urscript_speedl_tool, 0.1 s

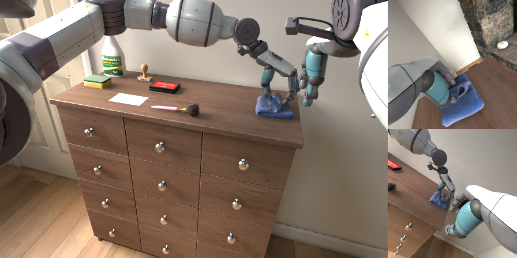R 273 217 542, 6 98 20, 28 -21 94, 45, tips 21 26 153, 30 91 155, 6 91 155. L 301 351 787, 12 99 -5, -95 13 30, 27, tips 22 -34 153, 30 -81 155, 6 -82 154. Camera 1300, 1 52 85, 100 -3 0

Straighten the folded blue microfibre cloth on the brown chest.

speedl(in_tool([-0.001, -0.001, 0.000, 0.00, 0.00, 0.00]), a=5) # right
rq_move(159) # right
set_thumb([0.000, 0.000, 0.000]) # right
set_index([0.000, 0.000, 0.000]) # right
set_middle([0.000, 0.000, 0.000]) # right
speedl(in_tool([0.000, -0.017, -0.052, 0.00, 0.00, 0.00]), a=5) # left
rq_move(167) # left
set_thumb([0.001, 0.038, 0.000]) # left
set_index([0.000, -0.033, 0.002]) # left
set_middle([0.000, -0.032, 0.000]) # left
